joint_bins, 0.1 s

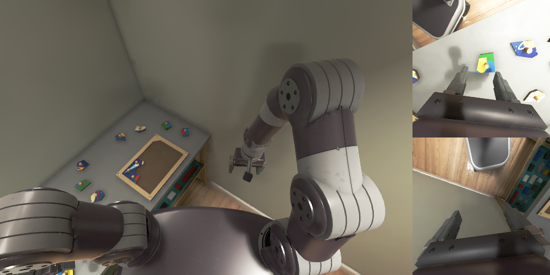R joints -14 16 26 124 0 14 13, 326 -122 923, 0 0 -100, 0 100 0, 94. L joints 107 24 54 90 4 12 -82, -29 494 817, 1 0 -100, -48 88 -1, 58. Torso joints 732. Base. Camera 10 7 1596, 56 3 -83, 6 -100 0

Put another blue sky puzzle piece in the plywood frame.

128 128 128 128 128 128 128 255 130 131 128 126 128 128 127 156 128 128 128 128
